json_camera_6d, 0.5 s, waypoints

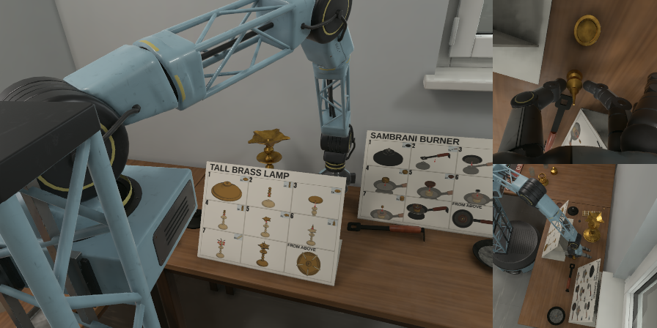R 286 164 1191, 7 87 50, 5 -50 86, 29, tips 0 -27 176, 30 124 157, 0 25 178, -30 125 156. Camera 805, -7 -86 -50
{"arm": {"position": [0.286, 0.164, 1.191], "rotation": [-0.996, 0.032, 0.081, 0.054, -0.500, 0.865], "gripper": 0.029, "thumb": [0.000, -0.027, 0.176], "index": [0.030, 0.124, 0.157], "middle": [0.000, 0.025, 0.178], "ring": [-0.030, 0.125, 0.156]}}

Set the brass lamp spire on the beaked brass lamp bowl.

{"arm": {"position": [0.286, 0.164, 1.191], "rotation": [-0.996, 0.032, 0.081, 0.054, -0.500, 0.864], "gripper": 0.009, "thumb": [0.000, -0.010, 0.170], "index": [0.030, 0.117, 0.163], "middle": [0.000, 0.001, 0.168], "ring": [-0.030, 0.117, 0.163]}}
